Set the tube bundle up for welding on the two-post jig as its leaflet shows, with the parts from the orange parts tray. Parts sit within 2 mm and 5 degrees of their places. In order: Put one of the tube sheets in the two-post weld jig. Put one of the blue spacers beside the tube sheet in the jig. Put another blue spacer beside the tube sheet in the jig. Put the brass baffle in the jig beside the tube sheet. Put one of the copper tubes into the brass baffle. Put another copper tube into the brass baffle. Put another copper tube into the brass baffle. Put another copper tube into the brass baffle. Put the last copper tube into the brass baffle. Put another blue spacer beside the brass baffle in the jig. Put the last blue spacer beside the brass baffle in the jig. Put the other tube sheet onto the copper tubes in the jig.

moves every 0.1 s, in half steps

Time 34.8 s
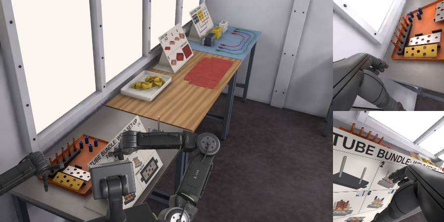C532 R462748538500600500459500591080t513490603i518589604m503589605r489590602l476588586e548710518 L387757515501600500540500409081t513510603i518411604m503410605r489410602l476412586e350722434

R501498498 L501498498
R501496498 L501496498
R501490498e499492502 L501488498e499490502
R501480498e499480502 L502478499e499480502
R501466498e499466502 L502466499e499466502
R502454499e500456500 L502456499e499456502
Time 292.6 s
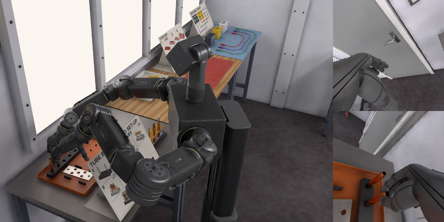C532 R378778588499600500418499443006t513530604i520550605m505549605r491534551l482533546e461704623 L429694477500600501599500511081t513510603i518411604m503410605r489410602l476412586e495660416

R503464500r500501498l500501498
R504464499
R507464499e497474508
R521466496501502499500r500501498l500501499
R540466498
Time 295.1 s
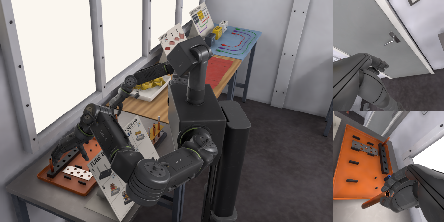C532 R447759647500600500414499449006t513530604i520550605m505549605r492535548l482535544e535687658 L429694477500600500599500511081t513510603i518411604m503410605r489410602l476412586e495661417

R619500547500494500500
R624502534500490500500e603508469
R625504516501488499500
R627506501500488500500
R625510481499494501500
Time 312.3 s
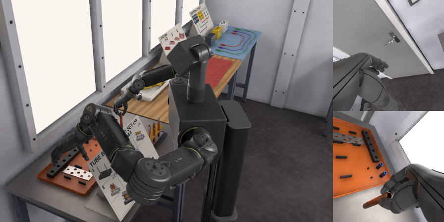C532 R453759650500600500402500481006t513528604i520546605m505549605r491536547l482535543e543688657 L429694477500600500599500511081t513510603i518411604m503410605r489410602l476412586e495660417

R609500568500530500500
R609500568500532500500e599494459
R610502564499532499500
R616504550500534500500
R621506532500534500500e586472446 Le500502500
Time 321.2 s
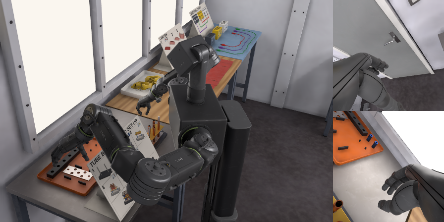C532 R478765663500600500401500512019t512524605i520555605m505555605r492534555l482533550e558674650 L429694477500600500599500511081t513510603i518411604m503410605r489410602l476412586e495660417

R362510485500476500500t500494500i500506500m500506500
R365514477501476501500t500498500i500502500m500501500
R366518470501474501500t501493500i500506500m500506500
R369522464501474501500
R369526461501476501500
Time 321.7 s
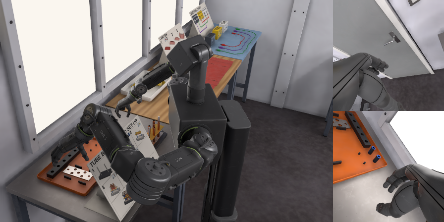C532 R451768658501600499400501495032t513517605i520562605m505562605r492534555l482533550e534681658 L429694477500600500599500511081t513510603i518411604m503410605r489410602l476412586e495660417

R371528457501478501500
R372532456501480501500
R374536451501482501500
R377544451503484503500
R380550451503484503500
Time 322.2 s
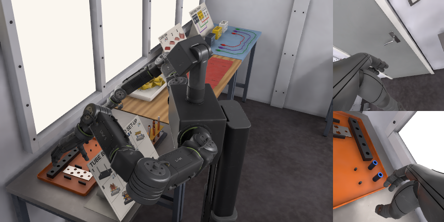C532 R427774650501600499402501483036t513515605i520563605m505563605r492534555l482533550e508688657 L429694477500600500599500511081t513510603i518411604m503410605r489410602l476412586e495660416

R384560459501488501500
R389564464501490501500
R414560474
R442546483
R471526492
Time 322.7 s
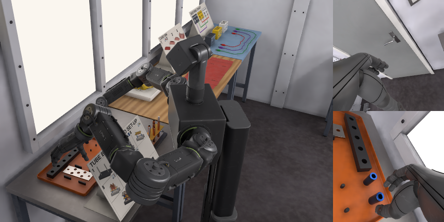C532 R405787642501600499403501475036t513515605i520563605m505564605r492534555l482533550e487700648 L429694477500600500599500511081t513510603i518411604m503410605r489410602l476412586e495660416

R489510497
hold
hold
hold
hold
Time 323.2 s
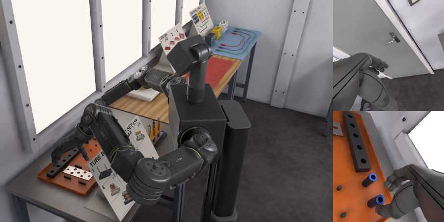C532 R403789642500600500403500475036t513515605i520563605m505564605r492534555l482533550e485701646 L429694477500600500599500511081t513510603i518411604m503410605r489410602l476412586e495660416

R501502499t500501500
R503508500i499499500m500499500
R501514501
R501520501t500502500i499500500m500499500
R501524501t500501500i500499500
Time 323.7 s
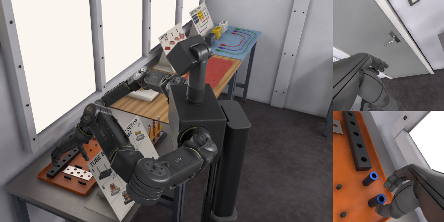C532 R403791643500600500403500475034t513516605i519563605m505563605r492534555l482533550e484703646 L429694477500600500599500511081t513510603i518411604m503410605r489410602l476412586e495660416

R501526501i501500500
R501522501i500499500m500499500
R501516501
hold
hold
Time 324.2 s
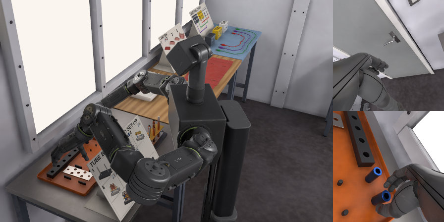C532 R403795643500600500403500475032t513517605i520562605m505562605r492534555l482533550e483707644 L429694477500600500599500511081t513510603i518411604m503410605r489410602l476412586e495660416

hold
hold
Rt499506500i500496500m500495500
hold
Ri500496500m500495500
Rt500506500i500496500m500495500
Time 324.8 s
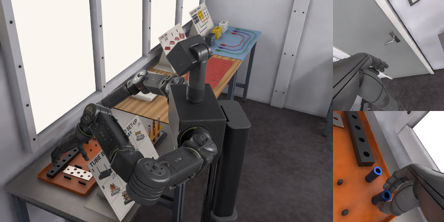C532 R402795643500600500403500475022t512522605i519558605m505556605r492534555l482533550e483707644 L429694477500600500599500511081t513510603i518411604m503410605r489410602l476412586e495660416

Ri500496500m500495500
Rt500505500i500496500m500495500
Rt500501499i500495500m500495500
Ri500495500m500499500
Rt500504499i500499500m500499499
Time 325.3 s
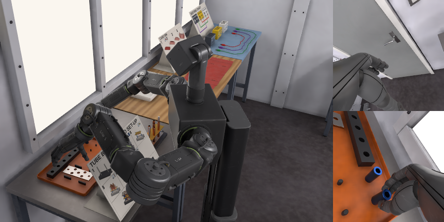C532 R402795643500600500403500475015t512524605i520552606m505551606r492534555l482533550e483707644 L429694477500600500599500511081t513510603i518411604m503410605r489410602l476412586e495660416

Rt501510498i500499499m500498499r500500499l500500499
Rt501513497i500498499m500496498r500500497l500500498
Rt501509498m500496499
Ri499496499l501500498
Ri499495498r500500498l501500498
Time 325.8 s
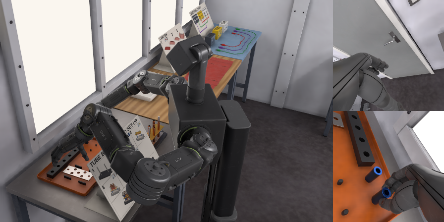C532 R403795643500600500403500475012t512528604i520554606m505550605r492534553l483533547e483707644 L429694477500600500599500511081t513510603i518411604m503410605r489410602l476412586e495660416

R503496497r500500498
R503490497
R501484499r500500498l500500498
R501478499
R501476499e498480507
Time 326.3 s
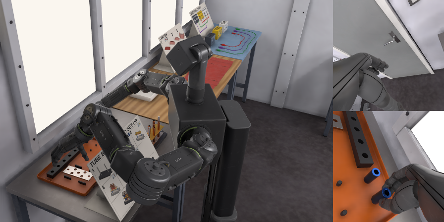C532 R402793643500600500403500475012t512527604i520554605m505550605r492534550l482533545e484706644 L429694477500600500599500511081t513510603i518411604m503410605r489410602l476412586e495660416

R503474497
R506472500r500501499l500501499
R515466505500502500500t501508498i499495499
R529458511500504500500r500501499
R553440521500508500500i499494499r500501499l500501499
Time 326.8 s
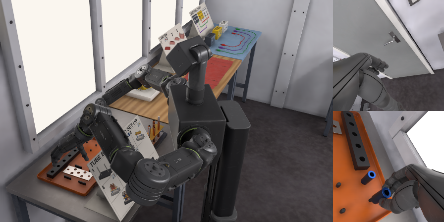C532 R405787644500600500403500476011t512528604i520554605m505550605r492535549l482534544e486700648 L429694477500600500599500511081t513510603i518411604m503410605r489410602l476412586e495660417

R574426526500510500500t502509498i499493498m500497499
R593422531499512501500t502510497r500501499
R605424533497514500500i498492498m500496499
R611432536499516499500r499501499
R614436536499518499500m500497499
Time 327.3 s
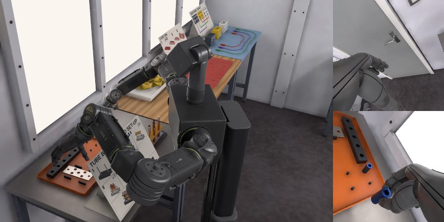C532 R423773651500600500401500485010t513528604i520554606m505549605r492536547l482535543e506689657 L429694477500600500599500511081t513510603i518411604m503410605r489410602l476412586e495660417

R615442537500518500500
R618448540500518500500e631478508
R621452540500518500500
R623456540499518499500e630482489
R623462537499518499500
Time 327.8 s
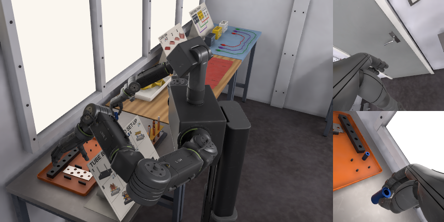C532 R446763659499600500400499498010t513528604i520554606m505549605r491536547l482535543e532684659 L429694477500600500599500511081t513510603i518411604m503410605r489410602l476412586e495661417

R625468536499520499500
R628476533501520499500e614476466
R629482532503520500500
R631486533504520499500t500510497i499491497m500498499
R632490532504520499500e599474447
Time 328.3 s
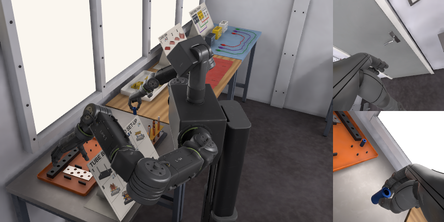C532 R471759666499600502401499512010t513528604i520554606m505549605r491536547l482535543e556679652 L429694477500600500599500511081t513510603i518411604m503410605r489410602l476412586e495660417

R632492529504520499500
R631494522506520500500e578454443
R630500504506520500500e561436445
R622506486506518500500e544430450
R594512474503512500500
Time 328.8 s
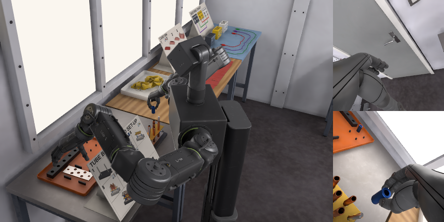C532 R494759669499600505403498524010t512528604i520553605m505549605r491536547l482535543e571670641 L429694477500600500599500511081t513510603i518411604m503410605r489410602l476412586e495660417

R563516473e520474475
R532512481
hold
hold
hold
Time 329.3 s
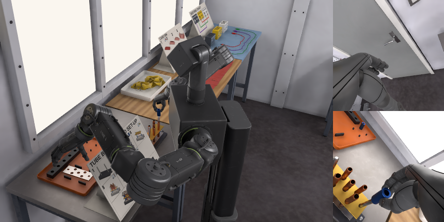C532 R502761666500600506404498527010t512528604i520553605m505549605r491536547l482535543e574667637 L429694477500600500599500511081t513510603i518411604m503410605r489410602l476412586e495660417

hold
hold
R501500499499500501500
R504502502496500504500
R504502504493500507500e407424541
R506504506490500510500e373414552
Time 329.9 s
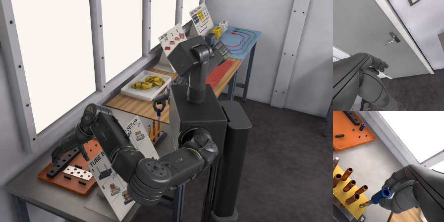C532 R502762666498600504404497527010t512528604i520553605m505549605r491536547l482535543e568661640 L429694477500600501599500511081t513510603i518411604m503410605r489410602l476412586e495660417

R504506504490500510500
R506506500490500507500t503510497
hold
hold
hold
